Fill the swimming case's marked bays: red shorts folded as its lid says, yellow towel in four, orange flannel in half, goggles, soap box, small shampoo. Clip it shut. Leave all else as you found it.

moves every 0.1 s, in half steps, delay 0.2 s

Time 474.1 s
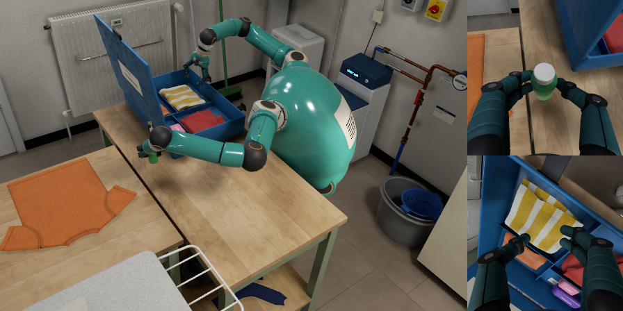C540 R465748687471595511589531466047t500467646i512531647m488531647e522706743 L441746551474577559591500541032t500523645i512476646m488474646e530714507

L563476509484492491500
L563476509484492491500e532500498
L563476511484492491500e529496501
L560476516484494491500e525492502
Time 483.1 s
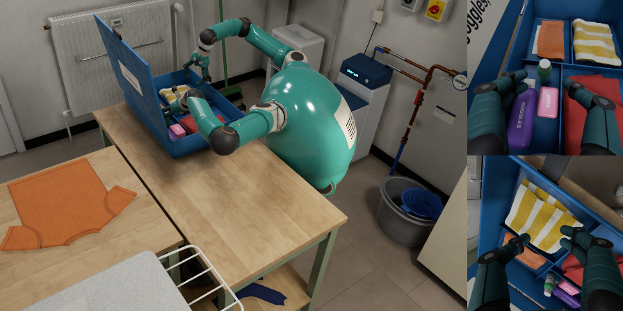C540 R466748687471595511589531466047t500467646i512531647m488531647e522707743 L449748618456570556579500562055t500536645i512465647m488464647e505707517

hold
hold
hold
R504486497501498504500t500499500i500501500m500501500 L520492476492496489500t500501500
R509474492504498509500t500498500i500502500m500502500 L540484452486490480500i500499500m500499500
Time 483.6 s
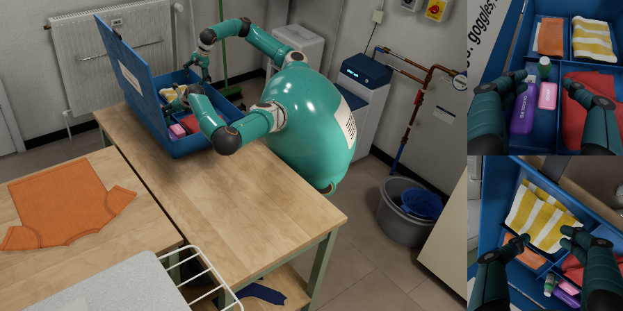C540 R466748687471595511589531466047t500467646i512531647m488531647e522707743 L449747618456571555579500562055t500536645i512465647m488464647e505707517

R512468490504498511500 L548480438484486477500t500501500
R512470490504498511500m500502500 L547480437481486475500t500501500i500498500
R509468492504498511500 L545482437481488473500t500501500e523502490
R509468492504498511500t500499500i500501500 L546482439481488475500t500501500m500499500e519506491
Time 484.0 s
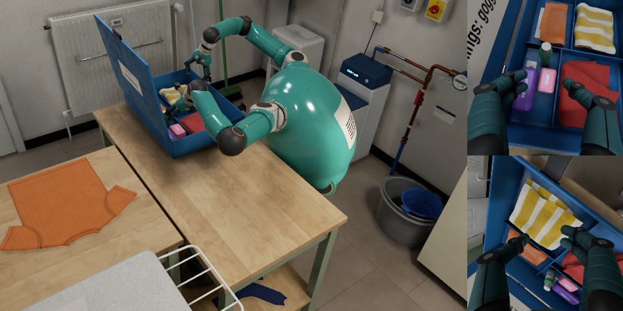C540 R467743686465593512587537468050t500466646i512533647m488533647e523703743 L458744607463581545573496568057t500537645i512464646m488463647e513706514

R511468492504498509500m500501500 L544480439481488475500t500501500
R513466492504496509500t500499500i500501500 L540480442481486475500t500501500i500499500m500499500
R511470494504496509500 L526488451488478480500t500501500
R509478494504498509500t500499500i500501500m500501500 L509496462496470487500t500501500i500499500m500499500
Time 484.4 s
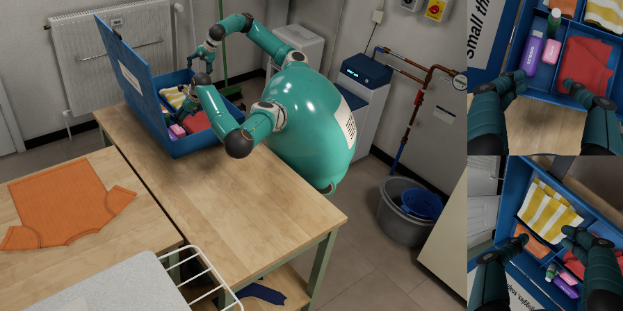C540 R470735684456589515584546471051t500465646i512534647m488534647e525699742 L469740592477593529565493576059t500538645i512463646m488463647e516706512

R505480495504498509500 L504502465498468488500t500501500
R505480495503496508500 L504504467498468490500t500501500i500499500m500498500
R505480495501496508500 L506506464496466491500
R508482497502496510500 L506504464496466491500t500501500i500498500
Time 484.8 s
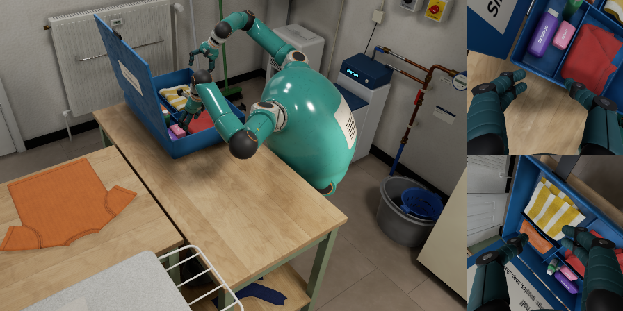C540 R471731683451586516581552474053t500464645i512534647m488534647e526697742 L470740585480595523548489587060t500539645i512462646m488462647e521706511

R508482497504496509500 L506504464498468490500t500501500
R506482497504498509500t500499500i500501500m500501500 L508504466498468490500t500502500m500499500
R505482495501498508500 L508502466498468490500
R508482497501496508500 L506500466498468490500i500499500m500499500e514500497
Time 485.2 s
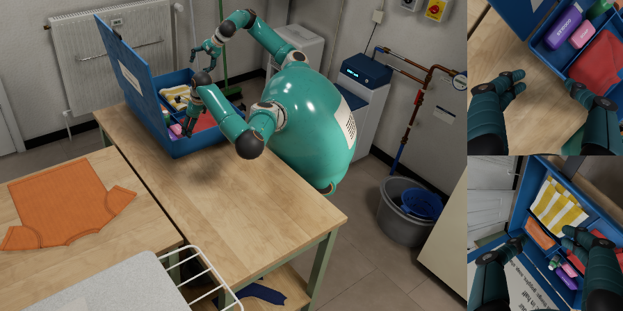C540 R472727682445582516578558477053t500464645i512534647m488535647e527695742 L472741577482597516524488596062t500540645i512461646m488461647e526705510

R508480497504496509500 L506500466498468490500m500499500e514502497
R507480495504496509500i500501500 L504500469498468490500t500501500i500499500m500499500
R505482493501498508500 L504500467498466490500m500499500
R505482495501498508500 L502500467497466492500i500499500m500499500
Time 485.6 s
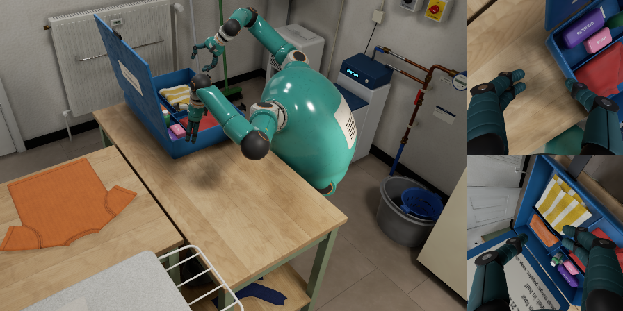C540 R473723681439577516575563480054t500464645i512535647m488535647e528693742 L473741570486598511500489599064t500541645i512460646m488460647e530704510

R508482497504496509500e510484500 L499502472499466494500m500499500
R508482497502496510500t500499500i500501500m500501500 L496504478501466496500t500501500i500498500m500498500
R508482497501498508500 L497506482501466496500i500499500
R507482495501496508500 L495506483501466496500t500501500i500499500e508498501
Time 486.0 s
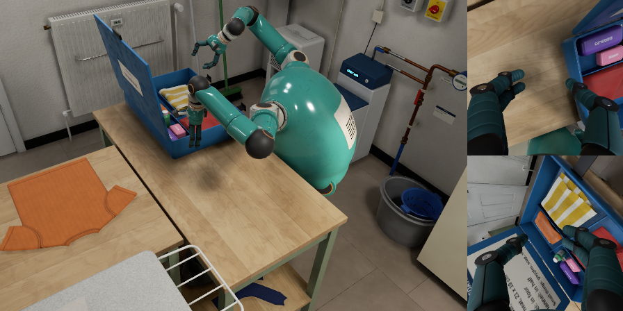C540 R475718680433573516571569483054t500464645i512536647m488535647e530691742 L474741564489599507474490596066t500542645i512459646m488459647e533703510

R507482493501496508500 L494504481502466498500i500499500e508500501
R507482493501496508500t500499500i500501500m500501500 L494502481502464498500t500501500m500499500
R507482495501496508500 L495502483502464498500i500499500
R507482495501498508500 L495502483502466498500t500502500i500499500m500499500
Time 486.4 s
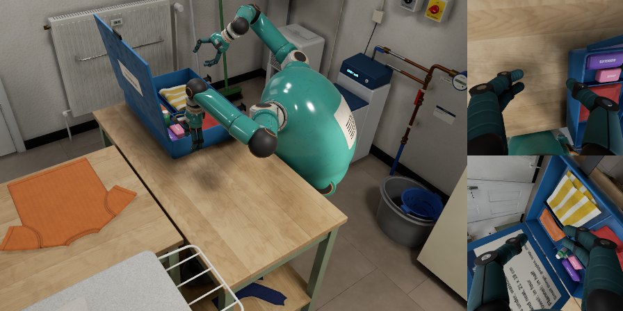C540 R476714679429569515567573485056t500463645i512536647m488536647e531689742 L473742560489599506450490586068t500543645i512458646m488458647e535702510

R505482495502498510500 L497502482502466498500i500499500m500499500
R505482493502496510500t500499500i500501500m500501500 L496502480501464496500i500498500
R505482495501496508500 L495502483501464496500m500499500
R506484497501496508500 L495502483502466498500t500501500m500499500
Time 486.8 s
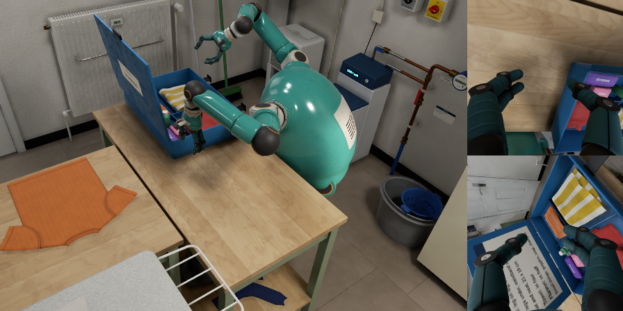C540 R477710678423563514562578488057t500462645i512537646m488536647e532688742 L472743555491599504427490567070t500545645i512457646m488457647e537700511

R506484497501498508500 L495502483502466498500e504496501
R507484495501498508500 L495502483502468498500m500499500e502498500
R503490495501498506500 L496502489502480498500
hold
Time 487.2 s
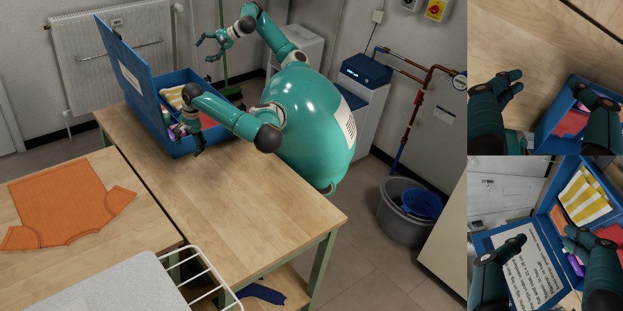C540 R479707677420559513558581490058t500462645i512537646m488537647e533686742 L471743552492600504413491549072t500545645i512456646m488457647e538699511

R500500502
hold
hold
B500498502
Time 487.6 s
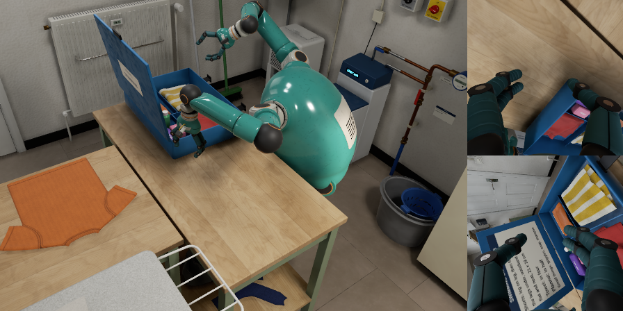C540 R479706677419557513556582491058t500462645i512537646m488537647e534686742 L470743551492600504410492544072t500545645i512456646m488456647e538698511

B501495507
B503492512
B504488517
B505485522
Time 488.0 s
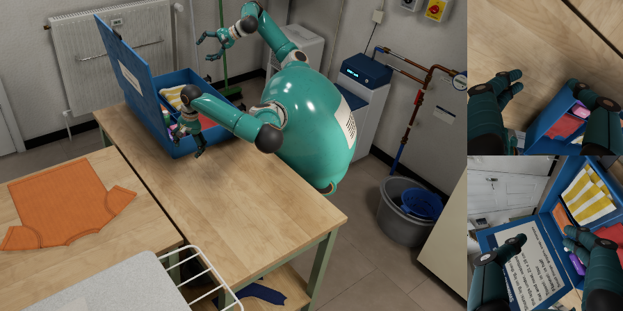C540 R478706676419557511557582492058t500462645i512537646m488537647e532686743 L472743551492600503410491542072t500545645i512456646m488456647e540698512

B505481527
B506478531
B508475535
B509473539
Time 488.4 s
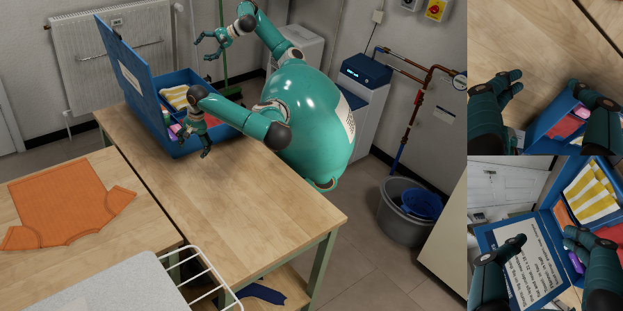C540 R476706676418557505557582496058t500462645i512537646m488537647e524686747 L479743550492600503407491535072t500545645i512456646m488456647e550698517

B509471543
B510469545
B511467548
B512465551
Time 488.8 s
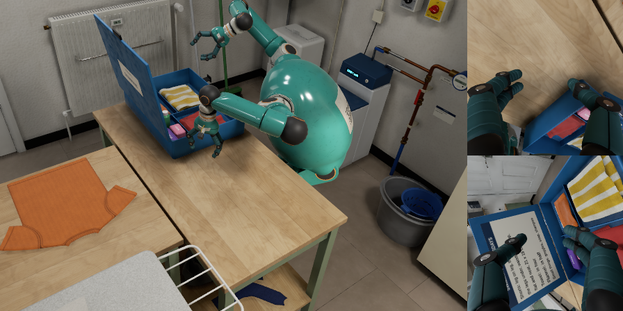C540 R472706675418557496557582502058t500462645i512537646m488537647e510686751 L489743550492600502404491525072t500545645i512456646m488456647e565698527

B512463553
B512462555
B512462555
B513461557
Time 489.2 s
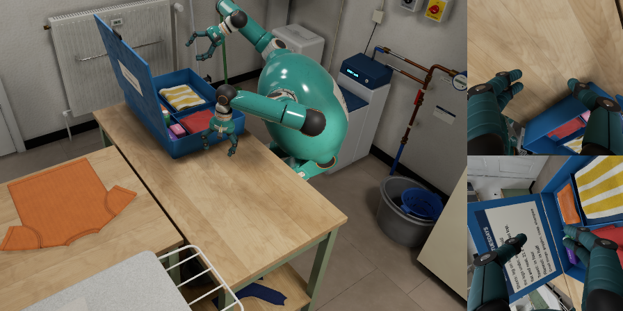C540 R467706673420557484556582511058t500462645i512537646m488537647e493686754 L503743553491600501401491510072t500545645i512456646m488456647e582698541

B513461557
B513462556
B513462555
B512463554
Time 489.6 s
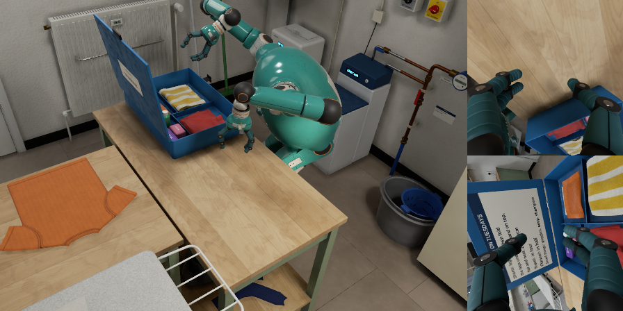C540 R462706670424557470554582520058t500462645i512537646m488537647e473686754 L518743557491600499401491493072t500545645i512456646m488456647e598698559

B512463553
B512465551
B511467548
B510469545
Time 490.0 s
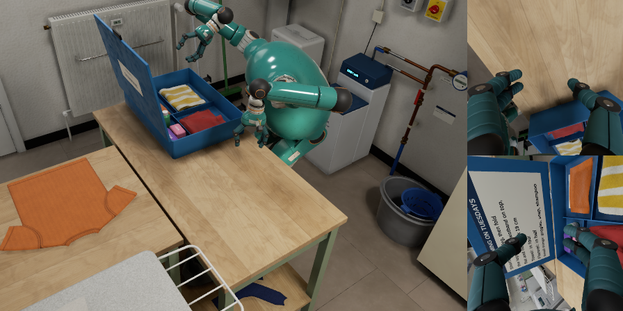C540 R457706666429557458549582529058t500462645i512537646m488537647e455686751 L531743564492600498403491477072t500545645i512456646m488456647e609698579

B509470543
B508473539
B507476535
B507479530
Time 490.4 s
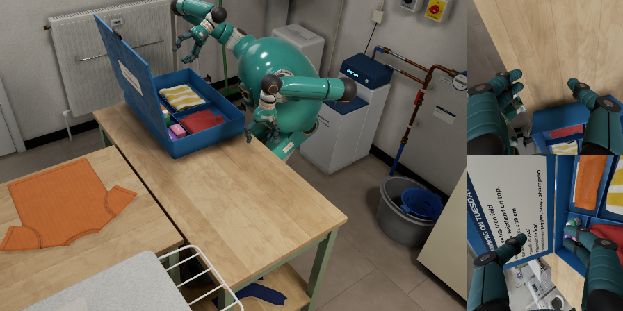C540 R454706662436557448545582536058t500462645i512537646m488537647e442686747 L541743572492600497408491463072t500545645i512456646m488456647e616698596

B506482526
B504485521
B503488517
B502492512
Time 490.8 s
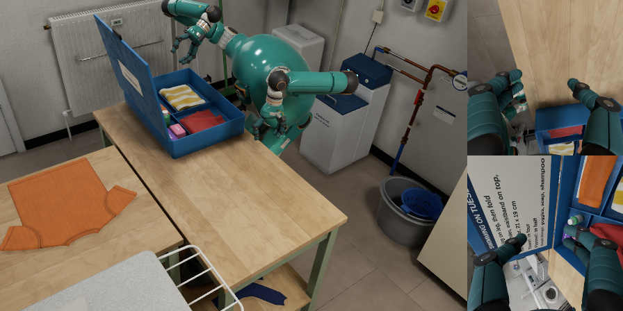C540 R452706660441557443542582539058t500462645i512537646m488537647e433686744 L546743577492600496411491456072t500545645i512456646m488456647e619698606

B502495507
hold
hold
hold
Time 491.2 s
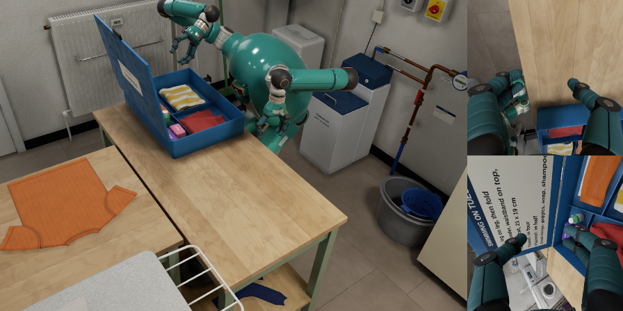C540 R451706659442557442541582540058t500462645i512537646m488537647e431686742 L548743578493600496412491454072t500545645i512456646m488456647e620698610

hold
R500494500 L500494500e499482508
R500480502e497496492 L500482500e499454518
R502466502e496488489 L502466502e498434525
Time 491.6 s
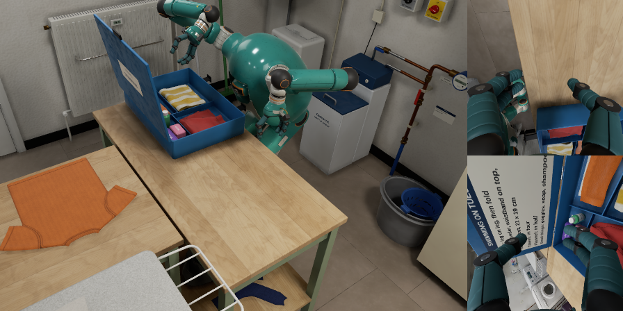C540 R452705659442557442541582540058t500462645i512537646m488537647e431685742 L548743578492600496412491454072t500545645i512456646m488456647e620697610

R502456502e500476490 L500454502498500502500e498428523
R502444500498500502500e503464495 L500444500e498426521
R500444500e504462499 L500446500e497432515
R500452500e504462501 L500454500e497442509
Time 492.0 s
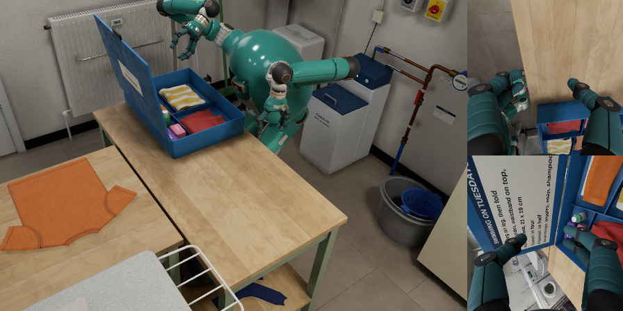C540 R452697660442557442540582540058t500462645i512537646m488537647e431680741 L548735578492600495412490454072t500545645i512456646m488456647e619682615

R500458500e504464501 L500458500e499446506
R502456502e507462503 L500456500e499446506
R500460502e507462505 L500460500e501450504
R500458500e507462505 L500460500e503450504
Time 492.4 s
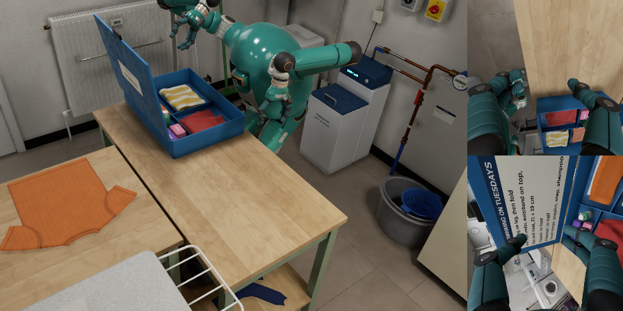C540 R452686660442556441540583540058t500462645i512537646m488537647e432672741 L548724578492600495412490454072t500545645i512456646m488456647e619670617

R500458500e507460505 L500458500e502448502
R500460500e508460509 L500460500e502448502
R500464500e508462509 L500464500e502448500
R498476498e506468509 L500472500e501450496
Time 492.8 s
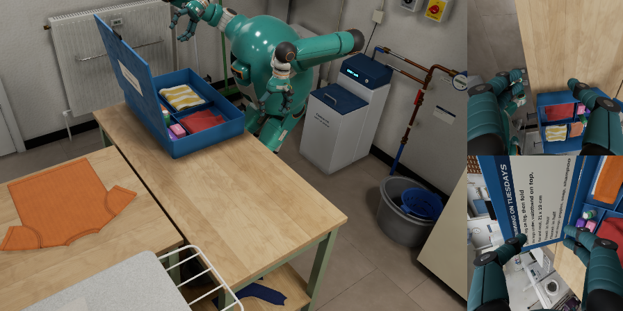C540 R452677660442556442540583540058t500462645i512537646m488537647e434664743 L548715578492600495412490454072t500545645i512456646m488456647e619659617

R495488497502500498500e504478509 L498484498e499456492
R495502497e500496502 L498500498502500498500e493474495
R495506497
hold
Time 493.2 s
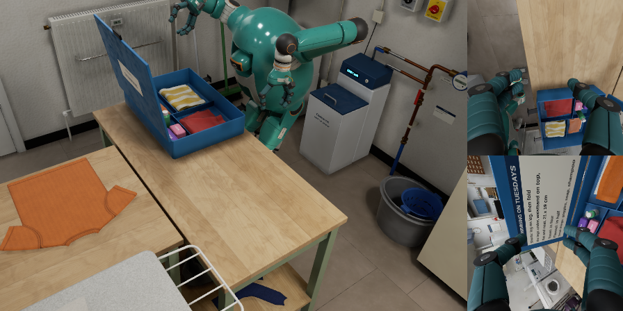C540 R452673659442557442541582540058t500462645i512537646m488537647e434659744 L548710578492600495412491454072t500545645i512456646m488456647e619650616

R502492502
hold
R495496495t500499500i500501500m500501500
R473488476502500498500
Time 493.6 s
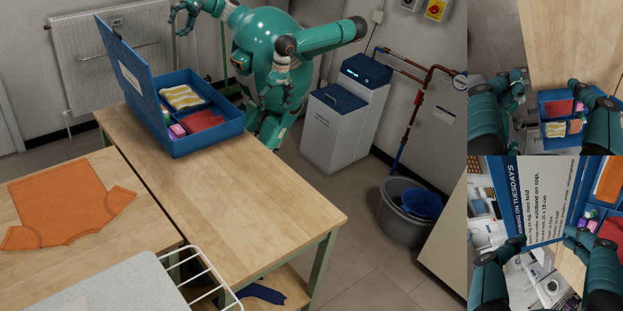C540 R451673659442557442541582540058t500462645i512537646m488537647e434660744 L548711578493600496412492454072t500545645i512456646m488456647e618650616

R454482462505498495500m500502500
R447480457505498495500t500499500i500501500
R448480459506498497500t500499500
R448480461504500497500i500501500
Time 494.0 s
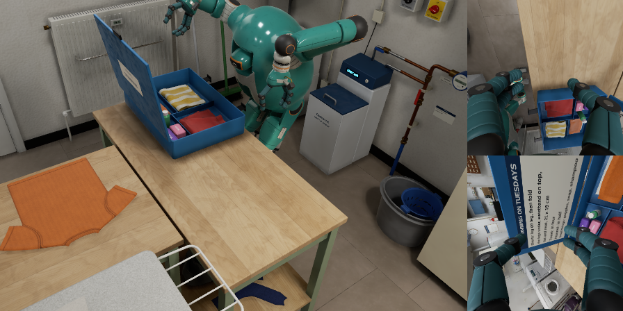C540 R443671652444561443543579543060t500461645i512538646m488538647e434661742 L548711578493600496412492454072t500545645i512456646m488456647e618650616

R450480460504500497500t500499500i500502500m500501500
R448480459503498495500t500499500
R445480457505498495500t500499500m500501500
R445486455504498497500t500499500m500501500
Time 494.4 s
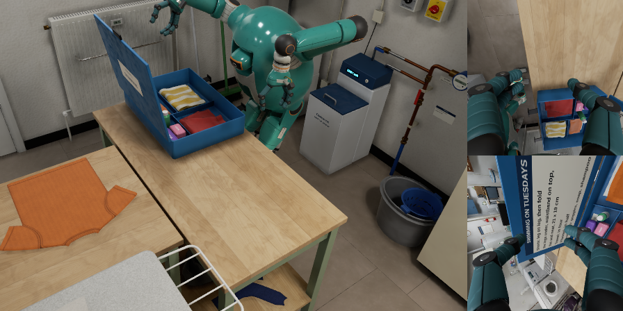C540 R434667645446564445545577546062t500460645i512539646m488539647e435661737 L548711578493600496412492454072t500545645i512456646m488456647e618650616

R447490453504496497500t500499500i500501500
R445492455504496497500t500499500m500501500
R445490457504498497500t500499500i500501500m500501500
R443492455504498497500t500499500
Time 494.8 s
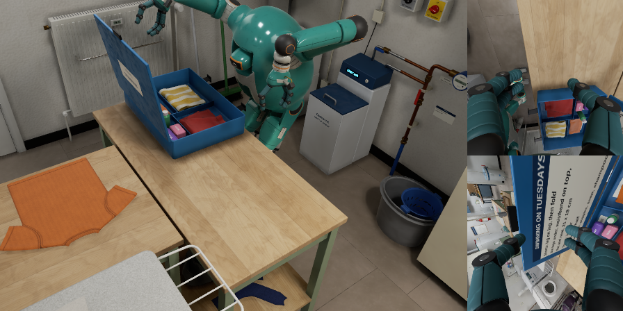C540 R420664634450569447546573550064t500459645i512540646m488540646e438661729 L548711578493600496412492454072t500545645i512456646m488456647e618650616

R452494460502498498500m500501500
R471496477
hold
hold
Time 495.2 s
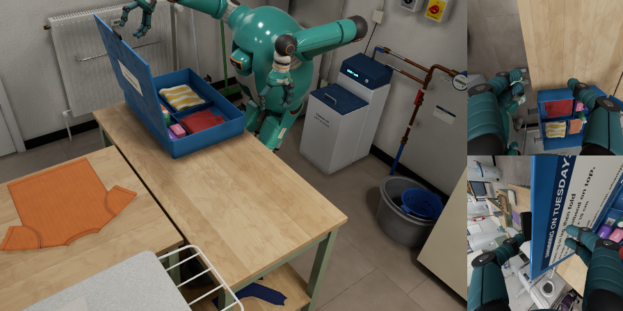C540 R411663626453571448547571553065t500458645i512540646m488540646e443660721 L548711578493600496412492454072t500545645i512456646m488456647e618650616

R500498502500500500500
R500500500
hold
R499500496
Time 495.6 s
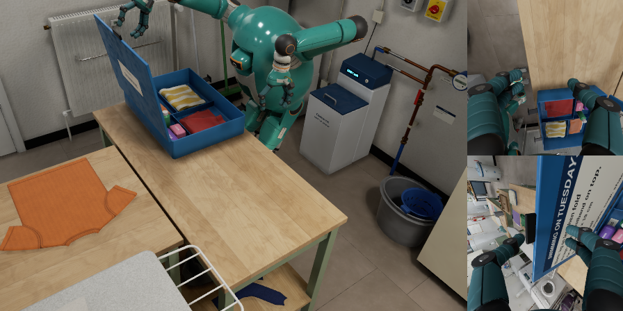C540 R411663626453571448547571553065t500458645i512540646m488540646e443660721 L548711578493600496412492454072t500545645i512456646m488456647e618650616

R490502488
R482502477500502500500
R479504473502504498500
R479502473t500501500i500499500m500499500 L500500498
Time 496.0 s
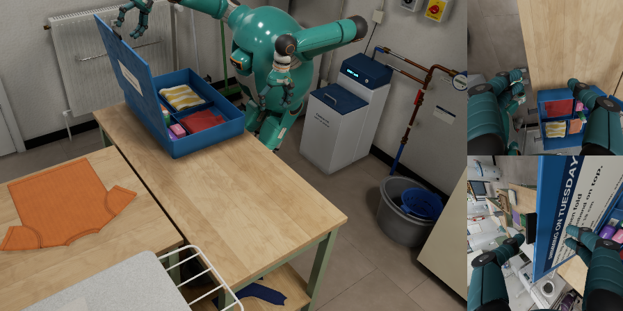C540 R409663625453571448547571552065t500458645i512540646m488541646e445660718 L548711578493600496412492454072t500545645i512456646m488456647e618650616

R479502473500502500500
R480502477500502500500
R488502488
hold
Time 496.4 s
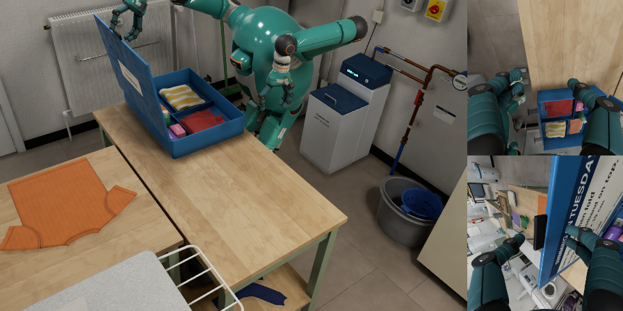C540 R405664619453572449549570552064t500459645i512540646m488540646e452659710 L548711578493600496412492454072t500545645i512456646m488456647e618650616

hold
R498500500
hold
L500500500
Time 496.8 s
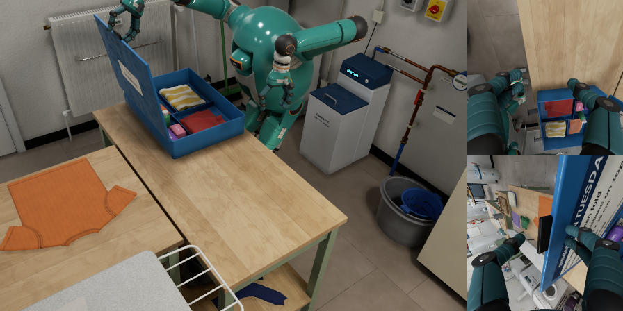C540 R403664618452572449550570552064t500459645i512540646m488540646e453659709 L548711578493600496412492454072t500545645i512456646m488456647e618650616

hold
R500504502
R502510502
R500514502
